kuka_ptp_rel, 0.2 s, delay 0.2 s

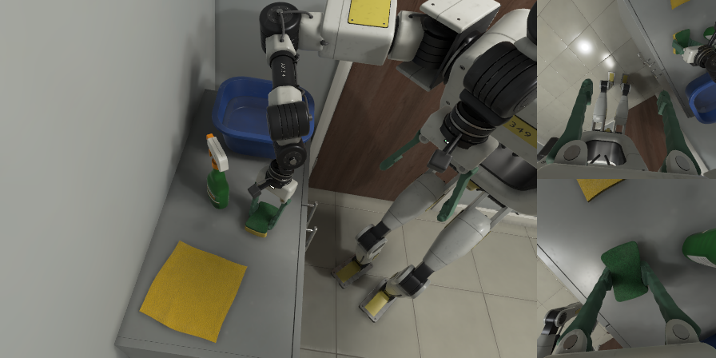R joints 110 51 -95 112 -69 -21 130, 559 -304 24, 25 8 -97, 29 -96 0, 47. L joints 160 -5 -91 93 -84 39 -171, 430 -57 373, 0 0 -100, 0 -100 0, 124. Torso joints 408. Camera 925 15 861, -45 -40 -80, -78 62 12

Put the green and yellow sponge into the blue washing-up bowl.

R: PTP_REL {A1 2.34, A2 6.84, A3 3.21, A4 1.44, A5 -0.15, A6 8.04, A7 0.48}
R: GRIP(45.2)
L: PTP_REL {A1 -0.10, A2 0.00, A3 -0.10, A4 -0.08, A5 0.04, A6 -0.04, A7 -0.10}
